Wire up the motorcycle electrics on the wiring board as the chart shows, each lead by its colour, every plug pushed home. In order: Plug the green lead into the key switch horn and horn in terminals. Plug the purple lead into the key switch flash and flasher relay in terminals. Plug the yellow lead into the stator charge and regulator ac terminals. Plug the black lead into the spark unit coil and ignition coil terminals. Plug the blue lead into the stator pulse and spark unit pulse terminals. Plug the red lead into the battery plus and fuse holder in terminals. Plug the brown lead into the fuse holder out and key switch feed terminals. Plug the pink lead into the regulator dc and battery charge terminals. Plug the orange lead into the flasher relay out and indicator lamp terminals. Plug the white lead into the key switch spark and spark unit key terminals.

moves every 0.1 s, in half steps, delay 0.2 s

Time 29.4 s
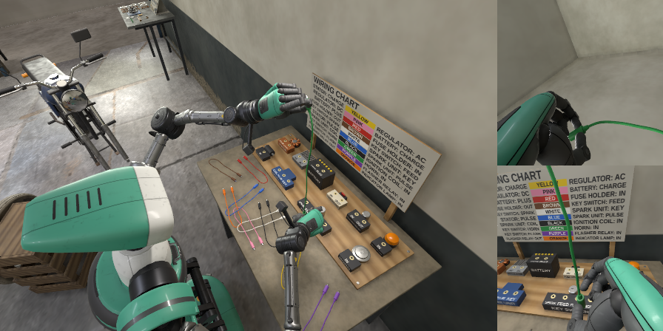C546 R531693379489572568595487529011t517528606i518566608m506543574r490540566l479539560e499676255 L530588389600500504497577564000t518463605i519443607m507455563r490457556l478459551e413633444

hold
hold
Rt500503500i500497500
Rt500505500i500495500
Ri500495500
Ri500495500
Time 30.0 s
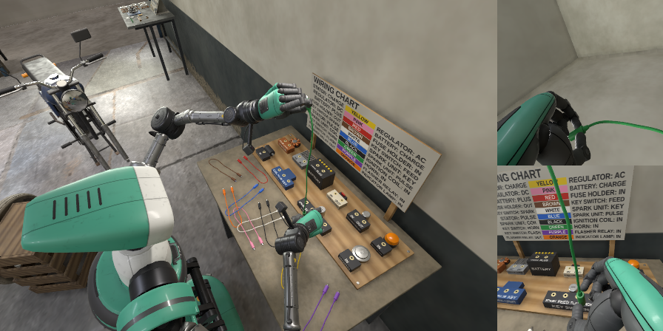C546 R530693379489572568595488529008t517531606i518563608m506543574r490540566l479539560e498676255 L530588389600500504497577564000t518463605i519443607m507455563r490457556l478459551e413633444

Rt500502500i501495500
Ri501495500 Lt502486493i504517486
Rt501500500i500499500
Rt501505497i501494496m500500498r500500498l500500499
Rt502513492i503488491m500500497r500500497l501500497
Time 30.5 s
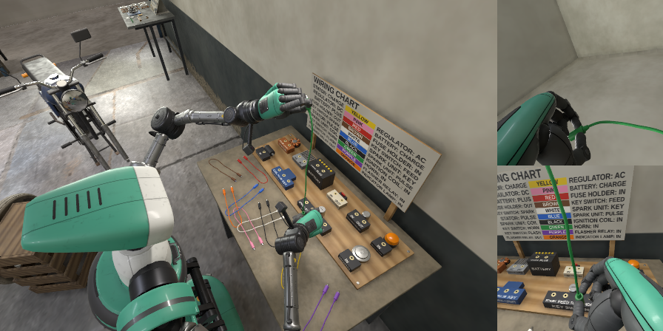C546 R530693379489572568595487529002t517533607i519558609m506543574r490540566l479539560e498676255 L530588389600500504497577564000t518463605i519443607m507455563r490457556l478459551e413633444

R498498501t502517489i504483488m500500497r500500497
Ri504484489m500500497r500500497l501501497
Rt501519489i504482488m500500497r500500497
R500500500m500500497r500500497l500500498
Rm500500497r500500497l500500498
